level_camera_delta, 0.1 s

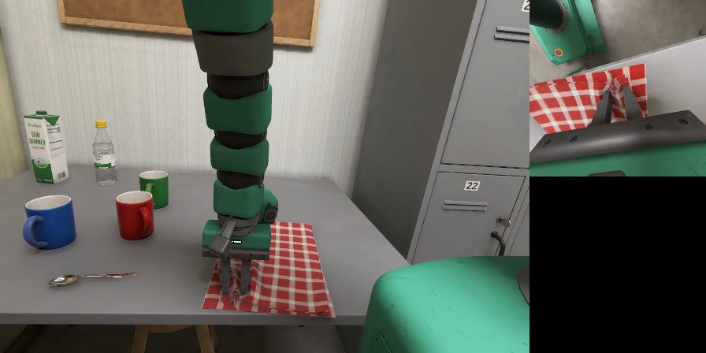R -28 346 412, 0 100 -1, -100 0 -2, 21. Camera 362, 2 31 95, 100 -8 0

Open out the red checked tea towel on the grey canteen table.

R499501500500500500526
